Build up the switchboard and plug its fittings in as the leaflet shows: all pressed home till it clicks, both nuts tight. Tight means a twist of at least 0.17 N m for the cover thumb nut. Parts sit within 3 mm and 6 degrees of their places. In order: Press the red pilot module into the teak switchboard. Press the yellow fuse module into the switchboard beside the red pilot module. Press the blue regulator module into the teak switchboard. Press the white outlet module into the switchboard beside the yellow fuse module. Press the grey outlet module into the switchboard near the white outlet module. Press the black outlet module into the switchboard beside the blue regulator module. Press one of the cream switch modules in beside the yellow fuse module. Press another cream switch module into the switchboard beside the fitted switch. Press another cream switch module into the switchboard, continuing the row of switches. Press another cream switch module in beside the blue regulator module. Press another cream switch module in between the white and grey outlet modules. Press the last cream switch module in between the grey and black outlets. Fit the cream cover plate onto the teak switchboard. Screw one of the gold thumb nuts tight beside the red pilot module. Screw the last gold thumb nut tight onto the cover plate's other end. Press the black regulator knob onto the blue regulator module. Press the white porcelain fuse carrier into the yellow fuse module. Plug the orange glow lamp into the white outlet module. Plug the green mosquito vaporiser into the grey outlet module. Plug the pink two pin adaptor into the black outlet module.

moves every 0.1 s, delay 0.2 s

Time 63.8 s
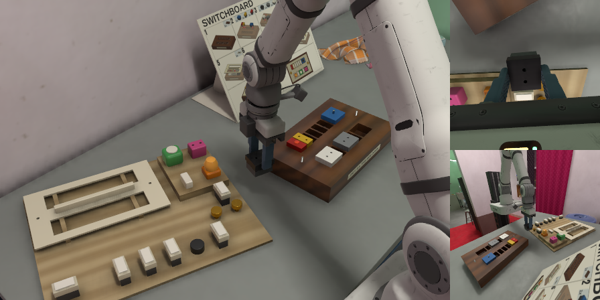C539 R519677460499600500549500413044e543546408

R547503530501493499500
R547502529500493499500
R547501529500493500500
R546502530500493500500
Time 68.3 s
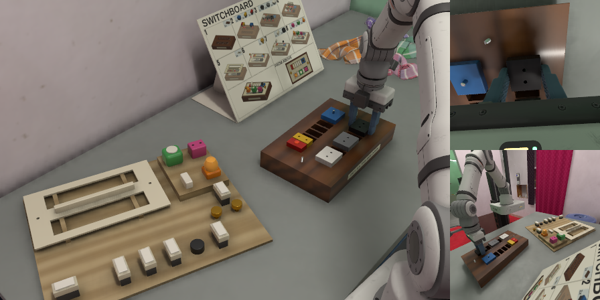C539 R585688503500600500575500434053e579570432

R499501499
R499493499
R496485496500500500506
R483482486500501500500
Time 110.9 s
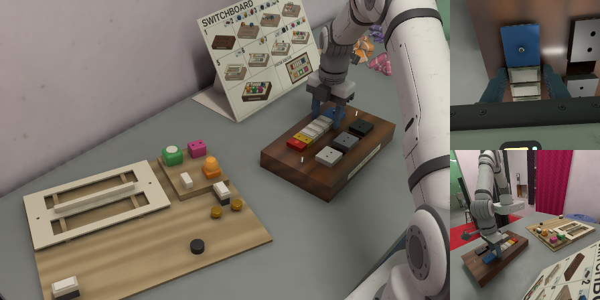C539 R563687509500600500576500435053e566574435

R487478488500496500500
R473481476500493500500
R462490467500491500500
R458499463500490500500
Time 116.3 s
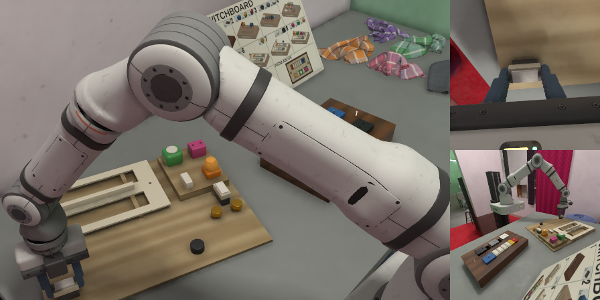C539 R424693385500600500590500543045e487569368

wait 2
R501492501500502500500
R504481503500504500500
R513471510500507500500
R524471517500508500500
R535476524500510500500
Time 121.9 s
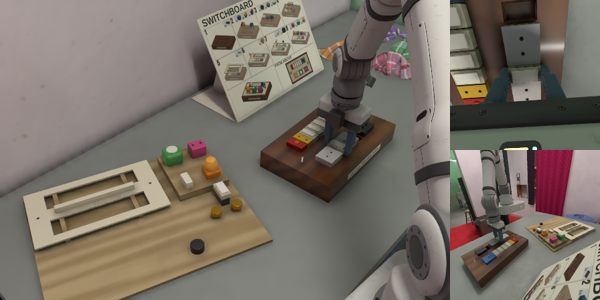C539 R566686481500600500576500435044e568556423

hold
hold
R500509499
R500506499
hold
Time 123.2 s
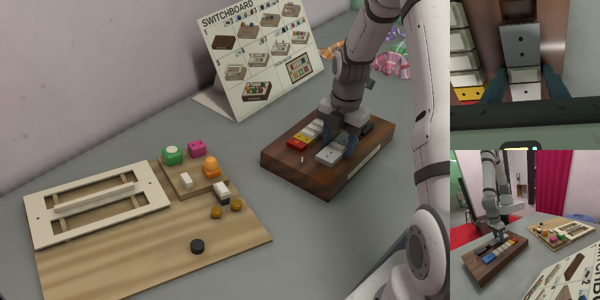C539 R566688480500600499576500435053e568557424

R497484499500501500506
R483482492501503500500
R466488484500506500500
R453495479500508500500
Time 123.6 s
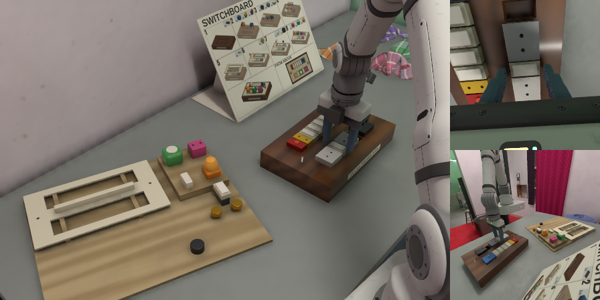C539 R563682479500600500575500433059e567552420

R448501478500509500500
R448506478500509500500
R447508478500508500500
R447508477500508500500
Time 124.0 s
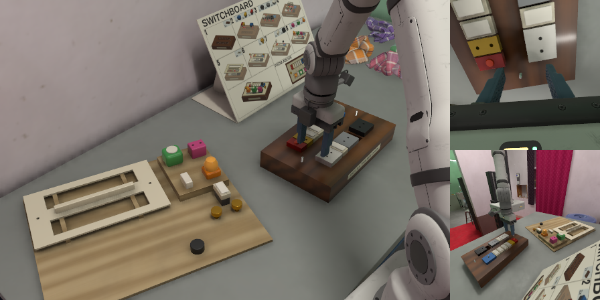C539 R546680472500600500567500426059e559549416

R446507477500508501500
R446507476500509501500
R447507476499509501500
R449508477499508500500
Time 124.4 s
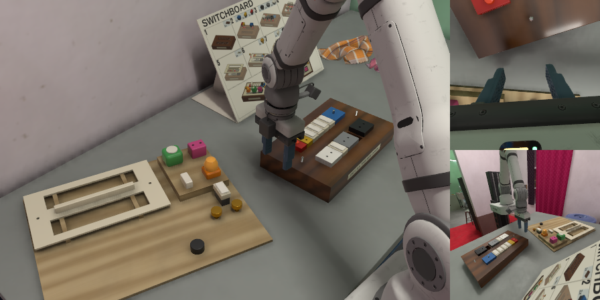C539 R522681461500600500557500418059e543548411

R451509480500507501500
R458511482500507501500
R466513485500506501500
R477514490
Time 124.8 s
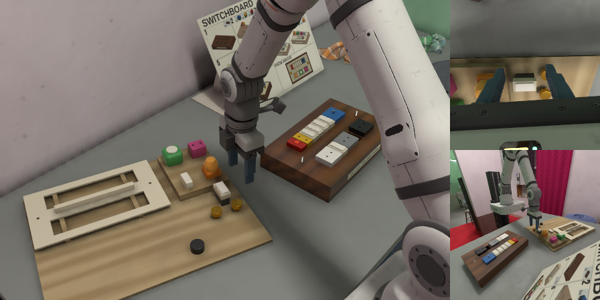C539 R502683453500600500547500412059e532550407

R486513495
R494510498
hold
R500504499500500500500
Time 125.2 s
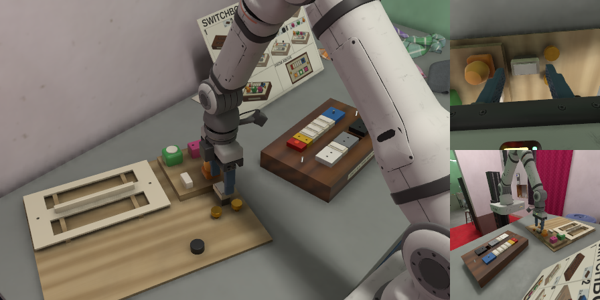C539 R496687450500600500545500411059e527553406

hold
R500504500
R500507500
R500513500
R501517499500501500500
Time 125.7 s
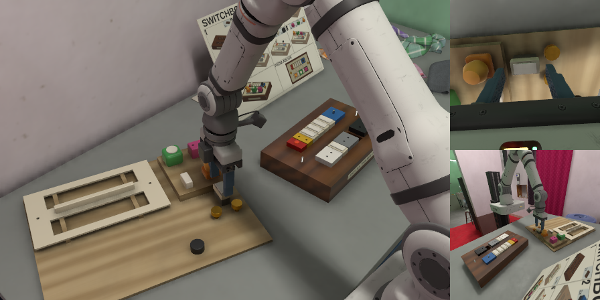C539 R495688450500600500545500411059e527554407

R501517499
R501513500
R501508500
hold
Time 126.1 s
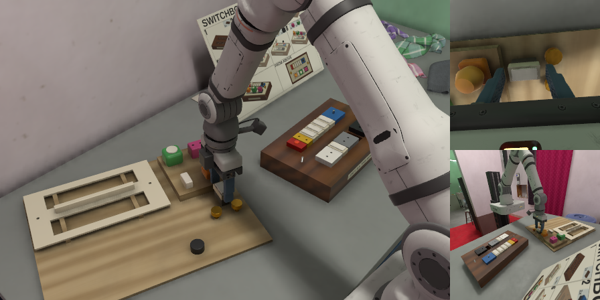C539 R496692449500600500544500410059e525556408

hold
R500504500500500500473
hold
hold
hold
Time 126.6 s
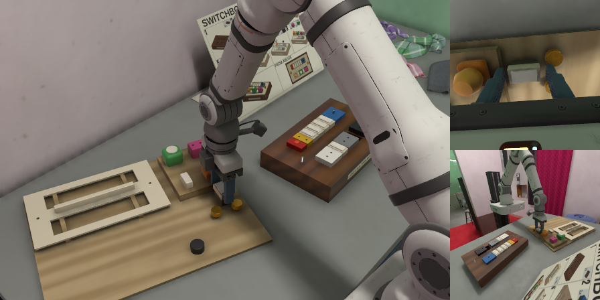C539 R496693449500600500544500410055e525557409

hold
hold
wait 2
R500492500
R502480501
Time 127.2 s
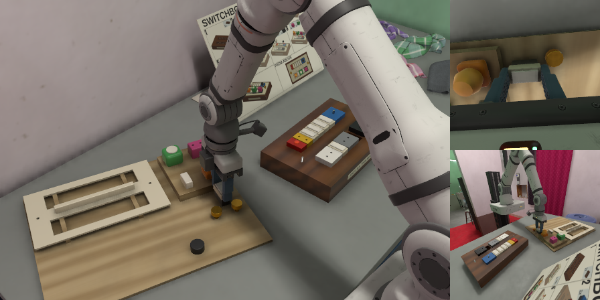C539 R496693449500600500544500410044e525557409

R510469506500498500500
R520467511500496500500
R532472519500494500500
R541481523500494500500
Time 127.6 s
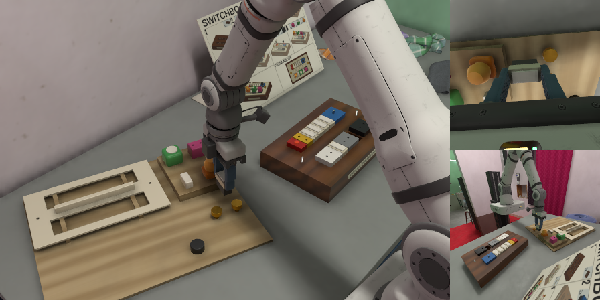C539 R498683451499600500546501411044e528552406

R548490525500494500500
R549494526500494499500
R550496525500493499500
R550497525500493499500
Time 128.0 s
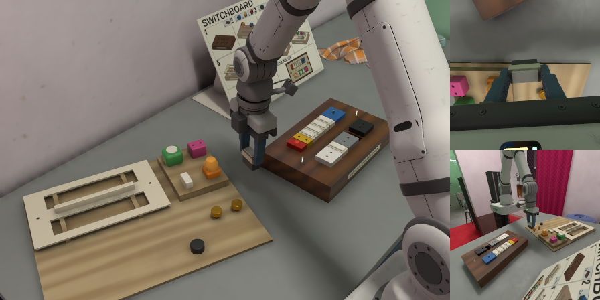C539 R517674461499600500554500416044e543545407

R549498525500494500500
R548498526500494500500
R548497527501493500500
R549497527501493499500
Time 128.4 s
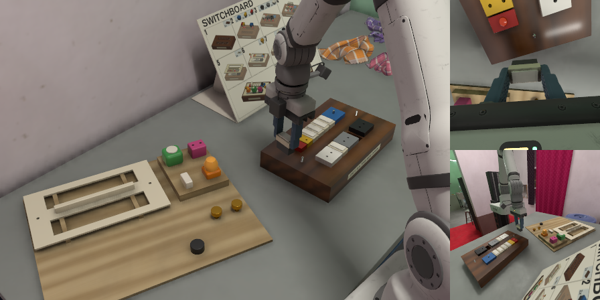C539 R537671472499600500561500421044e554545411

R550497528500494499500
R549497529500494499500
R549499528500494500500
R548502526501493500500
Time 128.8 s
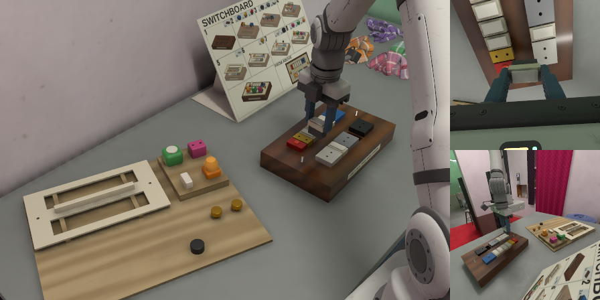C539 R554669482499600500568500426044e561547414

R546509524501494500500
R541516522500495500500
R527525515500497499500
R512529508
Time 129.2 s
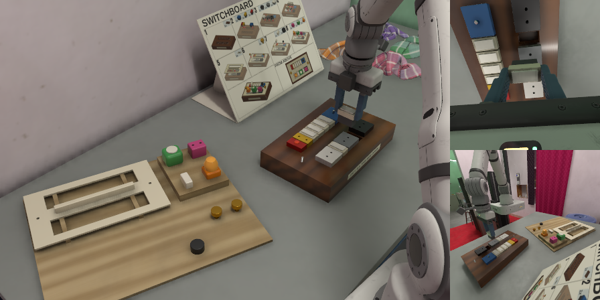C539 R573669492499600500574501433044e571551419

R502526502
R500520500
R500512499
hold
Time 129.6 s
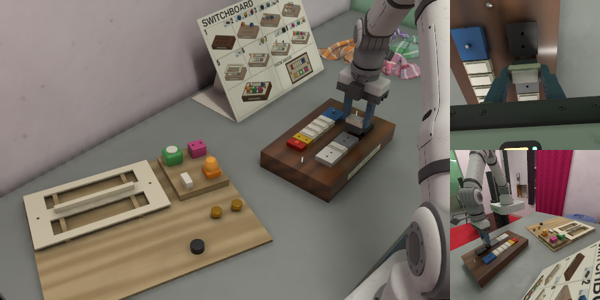C539 R578679495500600500575500434044e575559426

hold
hold
hold
R500509500
R501513500
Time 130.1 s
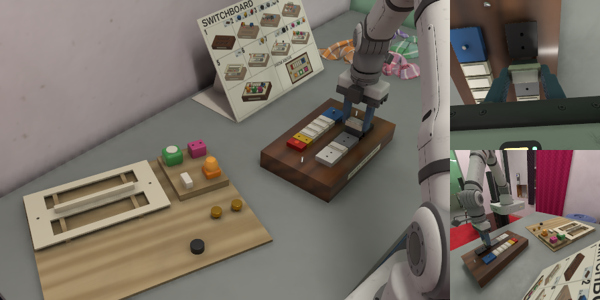C539 R578679495500600500575500434044e575559426

R501515500
R500513500
hold
hold
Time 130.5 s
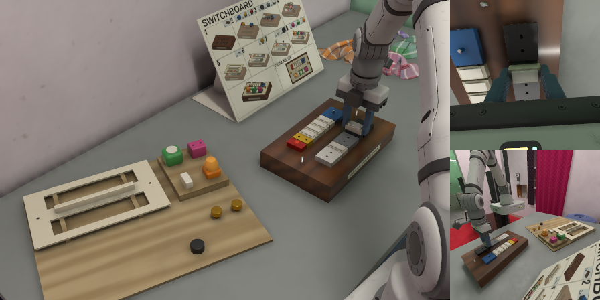C539 R579683495500600500575500434044e575561427

R500504500
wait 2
R500510500
R500515500
R501519500499500501500
R501519500
